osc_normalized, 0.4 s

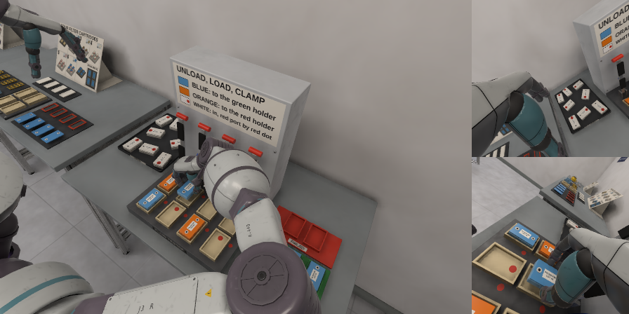R 630 -135 66, 0 0 -100, 1 100 0, 45, tips 21 26 153, 30 91 155, 6 92 154. L 556 271 441, 0 0 -100, -100 0 0, 119, tips 21 14 152, 30 -130 154, 6 -130 154. Base. Camera 224 -557 795, 62 35 -70, 54 -84 6

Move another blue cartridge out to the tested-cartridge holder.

[-0.002, -0.002, 0.019, 0.000, 0.000, 0.000, 0.50, 0.000, 0.000, 0.000, 0.000, 0.000, 0.000, 0.000, 0.000, 0.000, 0.000, 0.000, 0.000, 0.000, 0.000, 0.000, -1.00, 0.000, 0.000, 0.000, 0.000, 0.000, 0.000, 0.000, 0.000, 0.000, 0.000, 0.000, 0.000]
